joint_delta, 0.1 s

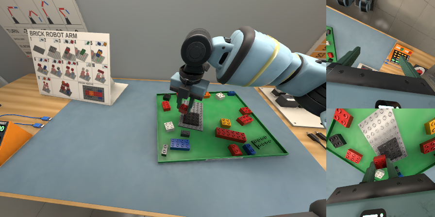R joints 132 29 -83 98 95 -98 -75, 532 -115 70, 1 1 -100, -59 -81 -1, 30. L joints 50 136 21 109 -35 101 -151, 333 350 319, 0 0 -100, 0 100 0, 110. Torso joints 243. Base. Head -5 45. Camera 244 -7 363, 70 -6 -71, -9 -100 0

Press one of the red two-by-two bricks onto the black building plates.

R493550501530501495340470 B500500500
